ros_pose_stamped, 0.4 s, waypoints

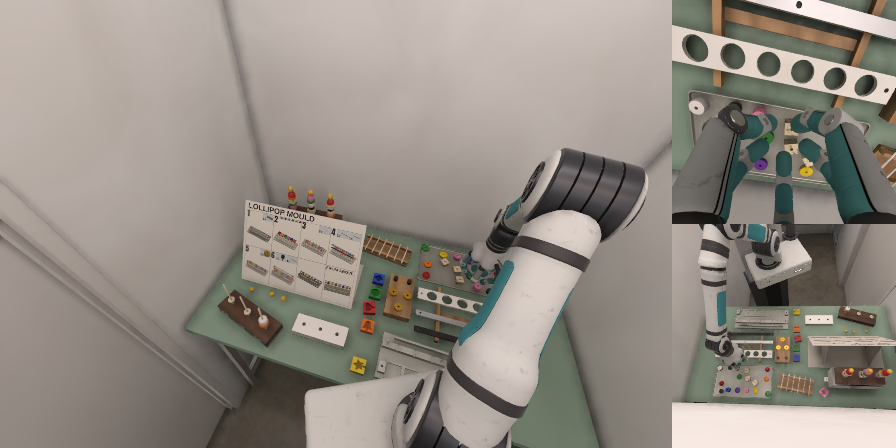R 460 -353 116, 0 1 -100, 92 39 1, 32, tips 0 -25 147, 23 -7 146, 14 20 146, -14 19 147, -23 -8 147. Base. Camera 22 173 878, 69 -10 -72, -14 -99 0
pose: {position: {x: 0.4596, y: -0.3533, z: 0.1155}, orientation: {x: 0.554, y: 0.832, z: 0.004, w: 0.000}}
gripper: {position: 0.0325}
thumb: {thumb_x: 0.0000, thumb_y: -0.0246, thumb_z: 0.1468}
index: {index_x: 0.0231, index_y: -0.0071, index_z: 0.1462}
middle: {middle_x: 0.0143, middle_y: 0.0198, middle_z: 0.1464}
ring: {ring_x: -0.0140, ring_y: 0.0191, ring_z: 0.1465}
little: {little_x: -0.0233, little_y: -0.0078, little_z: 0.1466}
base: {forward: 0.0000, left: 0.0000, turn_left: 0.000}

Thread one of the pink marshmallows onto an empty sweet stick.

pose: {position: {x: 0.4667, y: -0.3982, z: 0.0714}, orientation: {x: 0.558, y: 0.830, z: 0.000, w: 0.001}}
gripper: {position: 0.0328}
index: {index_x: 0.0234, index_y: -0.0071, index_z: 0.1463}
middle: {middle_x: 0.0140, middle_y: 0.0200, middle_z: 0.1465}
ring: {ring_x: -0.0143, ring_y: 0.0193, ring_z: 0.1467}
little: {little_x: -0.0236, little_y: -0.0079, little_z: 0.1467}
base: {forward: 0.0001, left: -0.0001, turn_left: 0.000}
